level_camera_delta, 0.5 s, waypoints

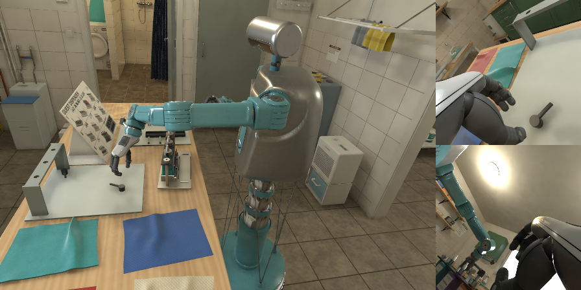R -21 537 1282, -51 37 -78, -21 -93 -31, 22, tips 17 21 106, 17 72 108, 6 44 74. L -321 631 868, 0 100 0, 37 0 93, 39, tips 15 -20 124, 24 -74 126, 6 -74 125. Base. Camera 740, 4 49 87, 100 -8 0

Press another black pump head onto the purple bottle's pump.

R500500500500500500501t500500500i500500500m500500500 L491547494500489500498t500499500i500501500m500501500 B500500500
